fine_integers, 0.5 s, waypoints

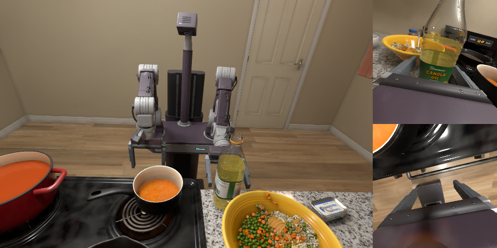R 420 -156 13, 0 0 -100, 0 -100 0, 110. L 592 129 93, 98 -4 -17, -4 -100 -1, 110. Camera 1041 -38 545, -88 4 -47, 2 100 5
42039,-15554,1346,31414,-5,-45,11000,59199,12911,9292,23872,-564,20098,10962

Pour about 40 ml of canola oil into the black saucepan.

42027,-15552,1373,31410,0,-15,11000,53306,13109,11368,23868,-565,20100,11000
